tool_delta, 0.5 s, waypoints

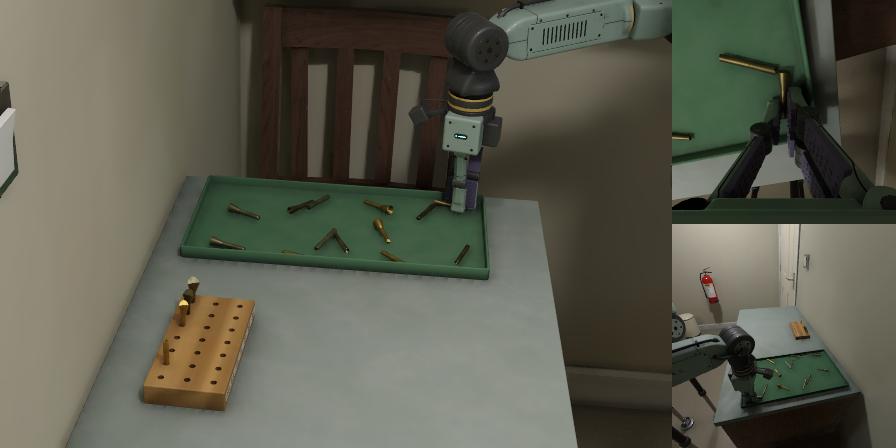R 213 768 1470, 0 100 0, 32 0 95, 5. Base. Camera 790, 2 49 87, 100 -4 0

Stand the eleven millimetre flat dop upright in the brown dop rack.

R494478490500500500495 B500500500
